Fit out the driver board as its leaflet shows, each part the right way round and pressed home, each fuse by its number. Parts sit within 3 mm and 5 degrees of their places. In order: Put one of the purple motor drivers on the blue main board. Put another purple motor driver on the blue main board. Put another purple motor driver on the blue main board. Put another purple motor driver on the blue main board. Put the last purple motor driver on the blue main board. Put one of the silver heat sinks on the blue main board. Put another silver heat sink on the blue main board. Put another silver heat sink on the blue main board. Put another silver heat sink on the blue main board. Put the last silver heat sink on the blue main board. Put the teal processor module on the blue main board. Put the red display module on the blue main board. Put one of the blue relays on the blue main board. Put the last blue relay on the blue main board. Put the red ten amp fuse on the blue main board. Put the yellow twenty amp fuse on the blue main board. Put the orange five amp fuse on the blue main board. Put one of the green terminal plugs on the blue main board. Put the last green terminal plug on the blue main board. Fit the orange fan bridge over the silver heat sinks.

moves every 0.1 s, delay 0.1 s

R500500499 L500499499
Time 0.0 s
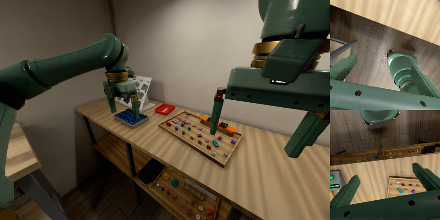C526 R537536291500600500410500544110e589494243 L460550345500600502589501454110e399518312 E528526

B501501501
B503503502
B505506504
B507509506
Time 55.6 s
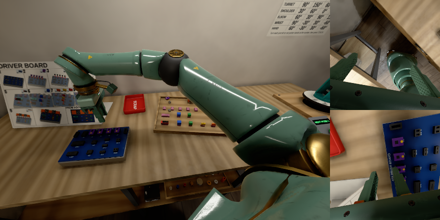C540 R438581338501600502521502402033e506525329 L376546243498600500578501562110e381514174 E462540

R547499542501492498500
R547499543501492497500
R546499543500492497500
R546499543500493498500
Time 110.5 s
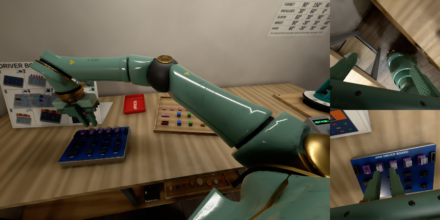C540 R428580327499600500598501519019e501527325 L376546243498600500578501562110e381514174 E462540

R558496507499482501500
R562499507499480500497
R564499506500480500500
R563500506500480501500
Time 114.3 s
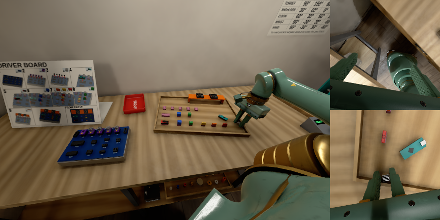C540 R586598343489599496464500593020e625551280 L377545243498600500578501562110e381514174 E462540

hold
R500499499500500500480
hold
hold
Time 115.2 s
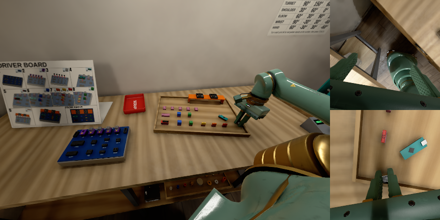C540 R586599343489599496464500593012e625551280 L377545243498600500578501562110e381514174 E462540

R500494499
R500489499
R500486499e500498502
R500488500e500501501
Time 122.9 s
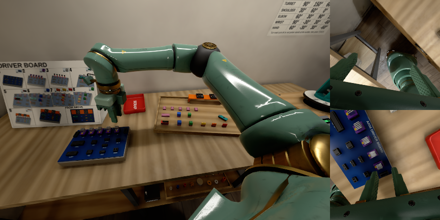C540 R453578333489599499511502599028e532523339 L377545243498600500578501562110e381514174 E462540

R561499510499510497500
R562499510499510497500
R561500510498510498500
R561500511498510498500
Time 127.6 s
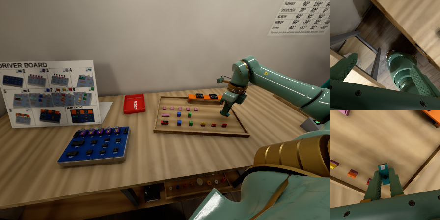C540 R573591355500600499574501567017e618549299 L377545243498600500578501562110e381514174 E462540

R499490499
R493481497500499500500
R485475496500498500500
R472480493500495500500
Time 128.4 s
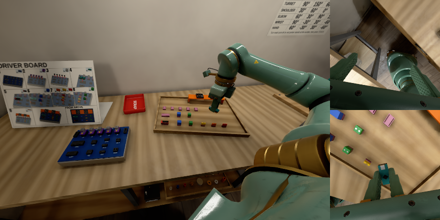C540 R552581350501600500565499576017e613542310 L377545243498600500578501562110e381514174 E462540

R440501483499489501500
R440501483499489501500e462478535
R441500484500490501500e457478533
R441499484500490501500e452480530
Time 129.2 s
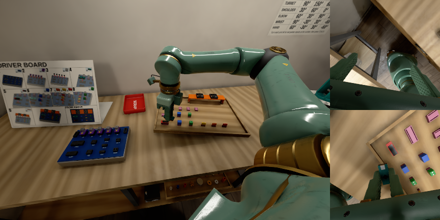C540 R499580335501600500537500593017e575525337 L377545243498600500578501562110e381514174 E462540

R441499485500489502500
R440499486500489502500
R439500485500489501500
R439500485500490501500
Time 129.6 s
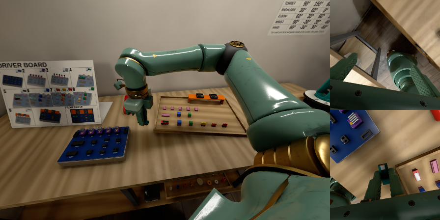C540 R473580328501600500522500598017e548522341 L377545243498600500578501562110e381514174 E462540

R439500485500490501500
R439500485500489501500
R438500485500489502500
R439500485501490502500
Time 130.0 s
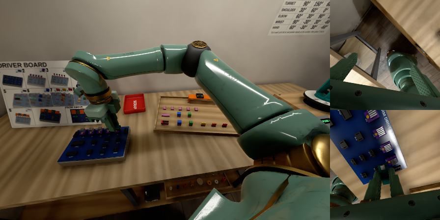C540 R446580322502600499506501600017e521522335 L377545243498600500578501562110e381514174 E462540

R441500485501490501500
R446506487501490501500
R453512489501491502500
R466515492501494502500
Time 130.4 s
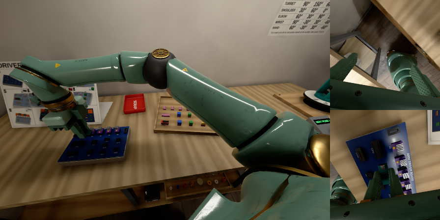C540 R419583314501600499489501599017e492525317 L377545243498600500578501562110e381514174 E462540

R480515495501497501500
R491510498
R497505500
R499502501500500501500
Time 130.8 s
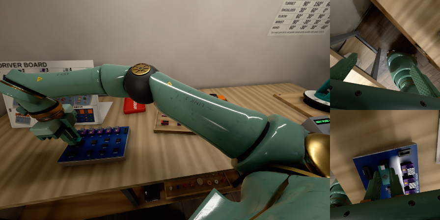C540 R414588313501600500487500599017e487529311 L377545243498600500578501562110e381514174 E462540

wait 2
R501499500
hold
R501500500
R501501500
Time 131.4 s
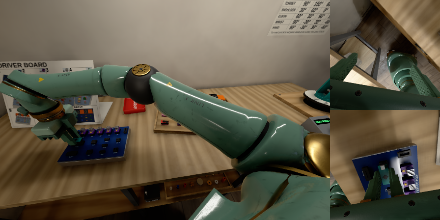C540 R414588313500600500487500599017e487529312 L377545243498600500578501562110e381514174 E462540

R501504500
R501505500
R501504500
R501504500
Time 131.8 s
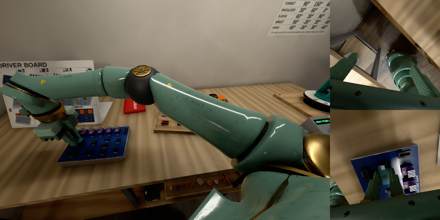C540 R414590313500600500487500599017e487530312 L377545243498600500578501562110e381514174 E462540

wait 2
R501506500
R501509500
R501510500
R501509500
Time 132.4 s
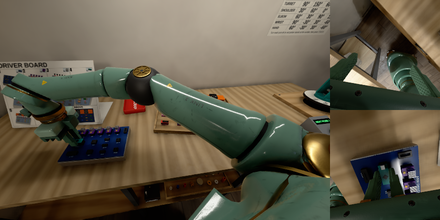C540 R414591313499600500487500599017e487530313 L377545243498600500578501562110e381514174 E462540

R501508500
R501506500
R501503500
R501500500
R501499500
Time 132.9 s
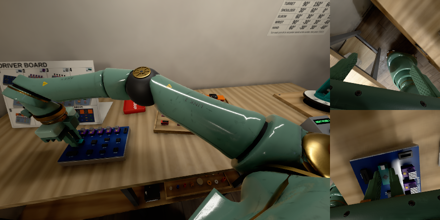C540 R414591313500600500487500599017e487531312 L377545243498600500578501562110e381514174 E462540

R501498500
hold
R501499500
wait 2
R501499500500500500515
R501499500500500500507
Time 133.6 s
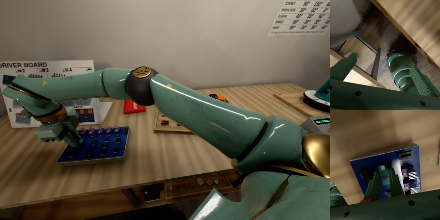C540 R414591313500600499487500599017e487531312 L377545243498600500578501562110e381514174 E462540

hold
hold
R500498499
R501495500
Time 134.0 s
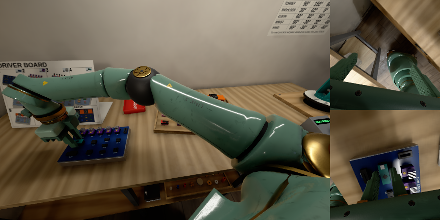C540 R414591313500600499487501599024e487530312 L377545243498600500578501562110e381514174 E462540

R504488501
R509480503
R520480507500501500500
R533488512500502500500
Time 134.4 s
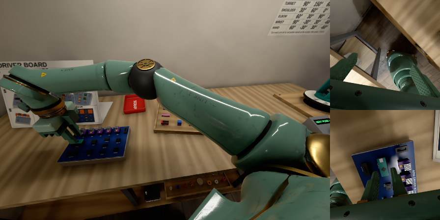C540 R417585314500600500487500599024e489527314 L377545243498600500578501562110e381514174 E462540

R544495517500502499505
R551499520500503499500
R554500520500503500500
R555500520499503500497
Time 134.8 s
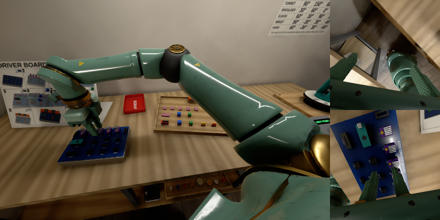C540 R436583322499600501491499600029e506523328 L377545243498600500578501562110e381514174 E462540

R556500520499503499500
R555501520499503499500
R555500520500504499500
R555499520500504499500
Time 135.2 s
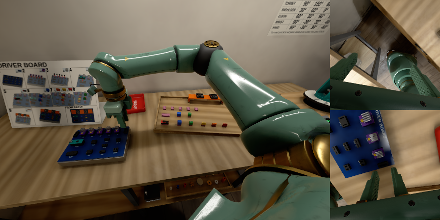C540 R460583331499600500495500600026e530522339 L377545243498600500578501562110e381514174 E462540

R556500520499503499500
R555502520499503499500
R552507519500503499500
R548515518500503499500
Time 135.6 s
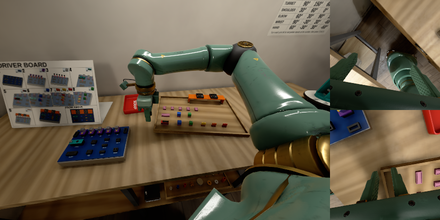C540 R483583340499600500500500600026e555523341 L377545243498600500578501562110e381514174 E462540

R538520514
R525521509500501499500
R512516505
R505508502
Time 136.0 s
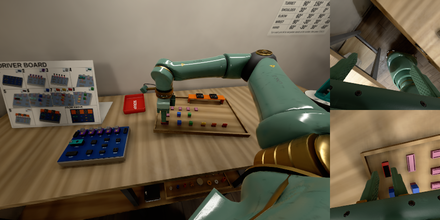C540 R497592345499600500503500600026e570528339 L377545243498600500578501562110e381514174 E462540

R502503501
hold
hold
hold
R499502500
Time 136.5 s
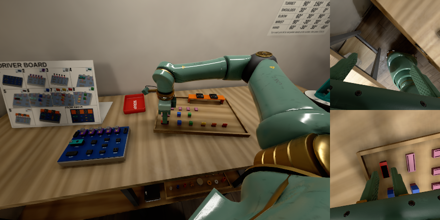C540 R498593345500600500503500600026e571529339 L377545243498600500578501562110e381514174 E462540

R499506500
R500509500
R500509499
R500506499
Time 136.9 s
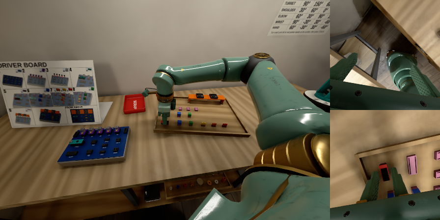C540 R498596346500600500503500600026e571530339 L377545243498600500578501562110e381514174 E462540

R500503500
hold
hold
R501500499500500500474
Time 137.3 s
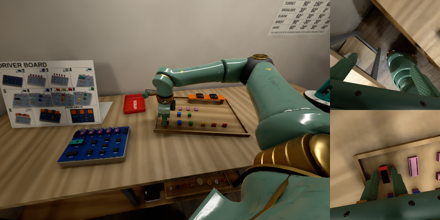C540 R498597346500600500503500600026e570531339 L377545243498600500578501562110e381514174 E462540

hold
hold
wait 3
R500497500
R500493500
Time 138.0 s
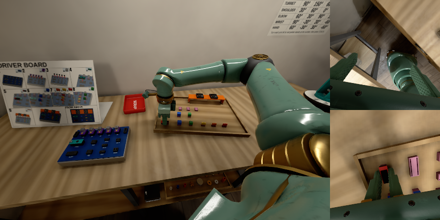C540 R498597346500600500503500600015e570531339 L377545243498600500578501562110e381514174 E462540

R500486500
R500482500
R501485500
R501491500
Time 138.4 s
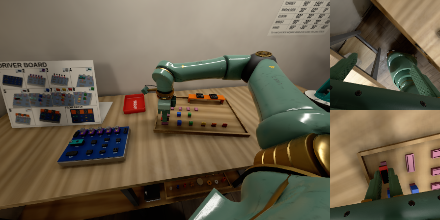C540 R498592346499600500503500600015e571529339 L377545243498600500578501562110e381514174 E462540

R500495500
hold
hold
hold
R500497500
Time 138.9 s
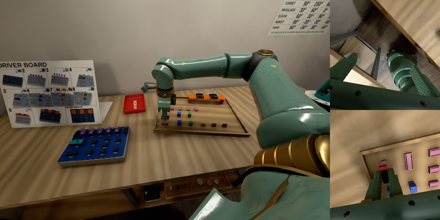C540 R498590346500600500503500600015e571528339 L377545243498600500578501562110e381514174 E462540

R499492499
R494485496
R488482493
R475487487500499499500
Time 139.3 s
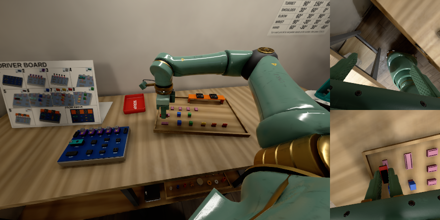C540 R496585345499600500503500600015e570526339 L377545243498600500578501562110e381514174 E462540

R463494481500498499500
R453498475500497500500
R449499473500497501500
R447500472500497501500
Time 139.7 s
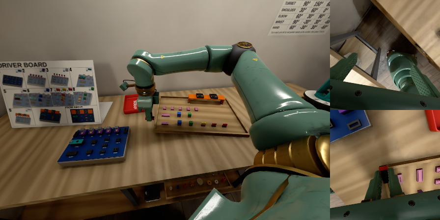C540 R476583334501600500499500600015e548523341 L377545243498600500578501562110e381514174 E462540

R447501472500497501500
R447501471500497501500
R447499471500497501500
R447499472500497501500
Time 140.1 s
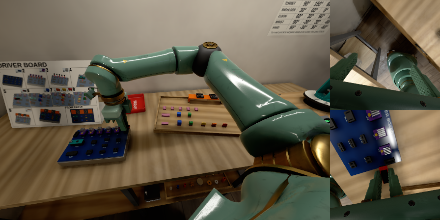C540 R455583323501600500495500600015e529523338 L377545243498600500578501562110e381514174 E462540

R447500472500497501500
R447499471500497501500
R448499472501497501500
R452502475
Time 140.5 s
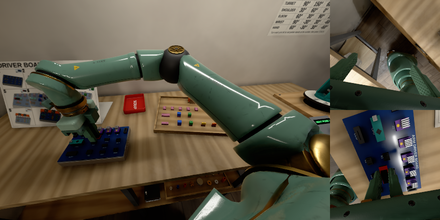C540 R432583311501600499491501600015e506523328 L377545243498600500578501562110e381514174 E462540

R459506478500498501500
R471510485500498501500
R482512492
R491509498
